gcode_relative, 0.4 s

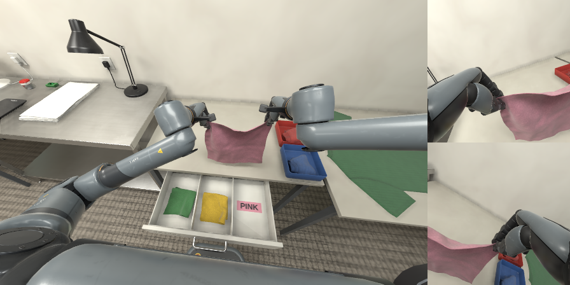R 542 -150 1133, 18 7 -98, 98 -10 17, 0, tips 15 40 124, 24 49 125, 6 48 125, -14 43 57. L 537 74 1101, 24 -32 -92, -97 -14 -20, 0, tips 16 -39 124, 24 -50 125, 6 -48 125, -14 -43 56. Base. Head 6 50. Camera 127 8 1485, 64 7 -77, 10 -99 0

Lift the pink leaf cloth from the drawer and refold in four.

T1 G91 G1 X-2.9 Y-2.0 Z-25.0 A3.5 B-1.4 C5.2 S0.0
T2 G91 G1 X1.9 Y3.7 Z0.6 A6.2 B1.0 C-5.4 S0.0
